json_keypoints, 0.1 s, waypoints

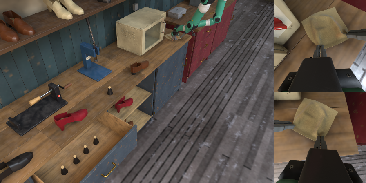R 337 -140 926, 58 -9 -81, -16 -99 0, 2. L 396 -34 926, 39 -45 -80, -75 -66 0, 2. Base. Camera -659 2115 2139, 45 -61 -65, -81 -59 0
{"right": {"points": [266.3, -128.3, 1022.5, 338.3, -128.8, 925.9, 334.7, -150.5, 925.8]}, "left": {"points": [349.1, 20.0, 1022.3, 387.8, -41.1, 925.9, 404.6, -26.4, 926.0]}, "base": [0.0, 0.0, 0.000]}

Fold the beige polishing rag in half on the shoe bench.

{"right": {"points": [224.4, -119.1, 1072.0, 317.8, -119.5, 995.9, 315.4, -139.4, 995.8]}, "left": {"points": [304.0, 37.7, 1071.9, 359.1, -38.1, 995.9, 377.4, -20.8, 996.0]}, "base": [0.3, -0.5, -0.001]}
